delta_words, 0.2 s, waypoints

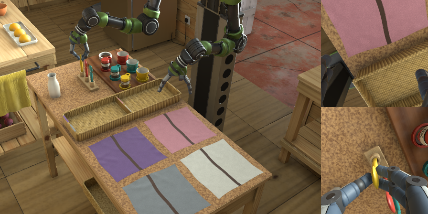R -390 1045 1753, 0 100 0, 98 0 22, 3, tips 0 -10 145, 12 10 146, -12 10 146. L 106 1057 1495, -5 100 -2, -100 -5 -8, 126, tips 0 75 145, 12 -74 147, -12 -74 147. Base. Camera 1183, 2 61 79, 100 -3 0

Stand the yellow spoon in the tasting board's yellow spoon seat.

R left 1 up 32 cw 1 close 3t500507497i500494498m500496498 L right 0 cw 1 B500500500
